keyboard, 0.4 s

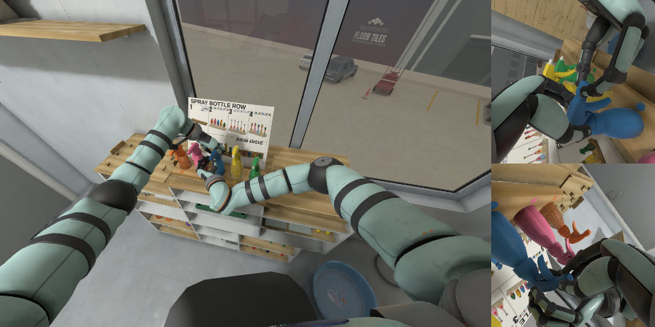R -133 454 439, 14 0 99, -99 9 14, 8, tips 13 28 105, 20 48 105, 4 50 106. L -123 463 487, 9 94 32, -97 0 26, 33, tips 12 -16 104, 17 -62 105, 3 -62 105. Base. Head -6 45. Camera 633, 0 73 68, 100 0 0

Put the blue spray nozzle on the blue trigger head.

R> a4 f2 s1 i1 e1 l1 x8 L> x1
